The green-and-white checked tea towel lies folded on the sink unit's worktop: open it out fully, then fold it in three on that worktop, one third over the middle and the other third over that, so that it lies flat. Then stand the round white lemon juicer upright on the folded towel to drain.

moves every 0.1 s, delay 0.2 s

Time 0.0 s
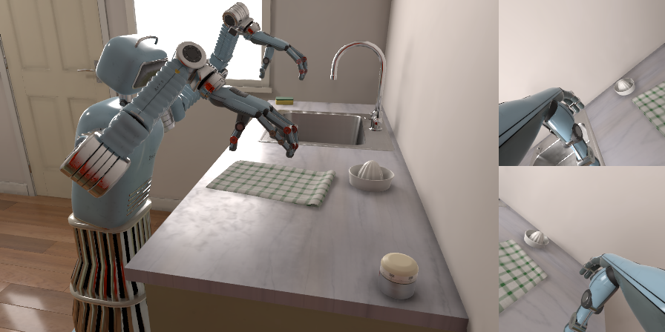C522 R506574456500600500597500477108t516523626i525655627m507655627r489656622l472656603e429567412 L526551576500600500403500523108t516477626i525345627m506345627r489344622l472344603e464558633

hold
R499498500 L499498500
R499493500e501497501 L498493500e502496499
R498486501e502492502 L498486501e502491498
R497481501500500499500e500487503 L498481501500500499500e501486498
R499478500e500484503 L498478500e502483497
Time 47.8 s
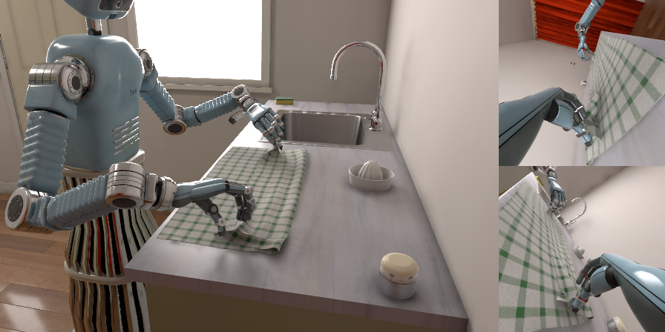C522 R489609433541591490574474562040t516561627i525617627m507617627r489618622l473621606e382604437 L521607573562577485494523597039t516439627i525383628m507383627r489382622l472379606e425603625

R494482497500496505500 L496483506502501507500
R492475495500495507500 L495476508504502510500
R489471495500494509500t500499500r500498500l500498500 L493473509505502512500r500505500l500504500
R483473497500491510500t500501500i499498500m500499500 L487475510505503514500t500498500i500502500m500501500r500507500l500507500
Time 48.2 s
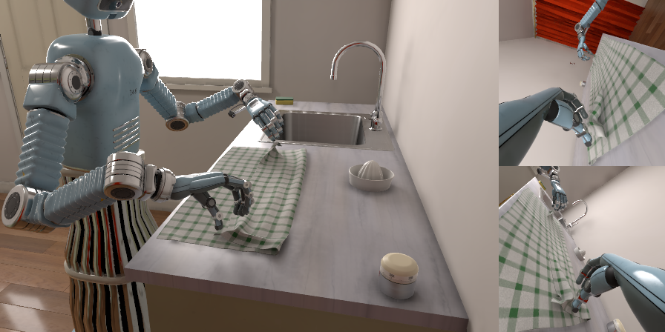C522 R486602432535593492572478566040t516561627i525617627m507617627r489618622l473621606e383599431 L519601576555583487493519598039t516439627i525383628m507383627r489382622l472379606e429597630

R477480500500489510500t500502500m500498500 L480481510504503516500t501500500i500500499m499500500r500501500l500501500
R469492505500488510500m500499500 L471493509504503517500t500498500i500502500m500501500
R463503510500487510500t500504499i500497500m500498499 L464503507505503517500t500495500i500503500m500502500
R459510512499486510500t500499500i500499501m500499500 L460509506505503516500t500493499i499505499m500503499
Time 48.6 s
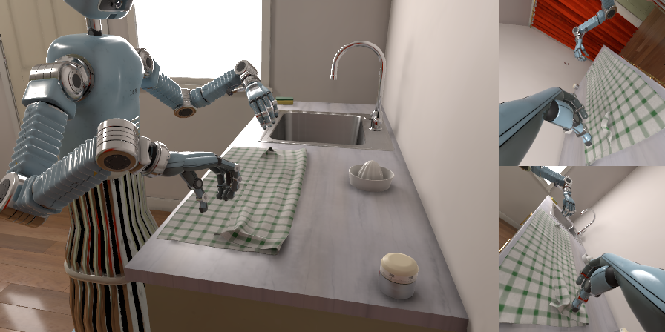C522 R475594432522598496563489577037t516562627i524615627m507616627r489616622l473619606e384589422 L509594580533594492494510599038t516438627i525384627m506383627r489385622l472382606e432586637

R460513513499486509500t500502500i500498500m500498500 L460512505504503515500t500501500i500499500m500501500
R467511511500489508500t500499500i500502500m500500501 L467511504503503513500t500503500
R477508508501492506500e493501502 L477508503502502510500
R488505504m500501500 L488505501
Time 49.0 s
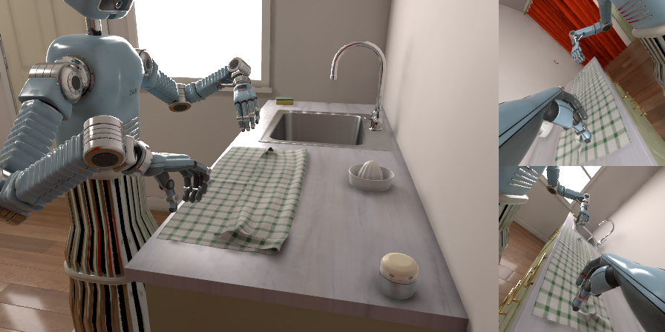C522 R458598437510599498548497587034t516564627i524614627m507614627r489616622l473619606e377587421 L491598583512599498497503600034t516436627i525386627m506385627r489384622l472381606e426584642

L496501500
R499500500500499501500 L499500500500500501500
hold
hold
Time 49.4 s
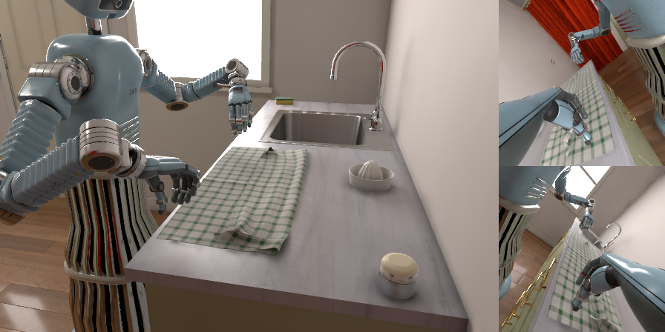C522 R455599438507600498545498589036t516563627i524615627m507615627r489616622l473619606e376587422 L488599583507600499497502600035t516437627i525385627m506385627r489384622l472381606e424583643

R512500501500502500500t500505499i500494500m500494500r500494500l500494500 L512500496t500496499i500505500m500505500r500505500l500505500
R525501501500503501500t500509501i500489500m500489500r500489500l500489500 L525500490500499501500
R537502500501503502500t500507502i500499500m500499500r500494500l500494500 L536501486500498502500t500496499i500505500m500505500r500505500l500505500
R543501499502504502500t500504499i500498500m500498500r500495500l500495500 L542502484500498502500t500497502i500501500m500501500r500503500l500503500
